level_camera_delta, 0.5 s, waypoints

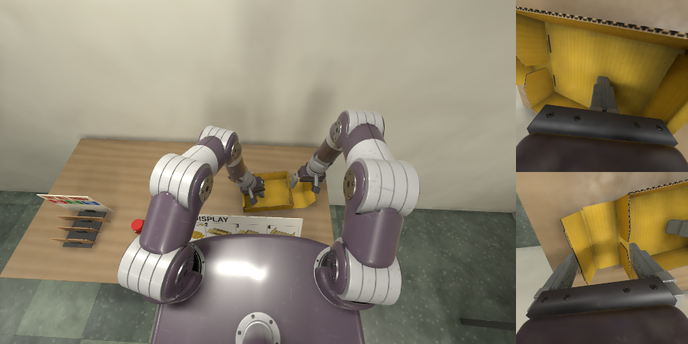R 197 840 430, -15 99 0, -98 -15 -9, 94. L 15 902 414, 41 91 3, -91 41 -6, 0. Base. Camera 917, 0 86 51, 100 0 0

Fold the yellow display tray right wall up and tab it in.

R470499498498500507500 L499512498499500501500 B500500500
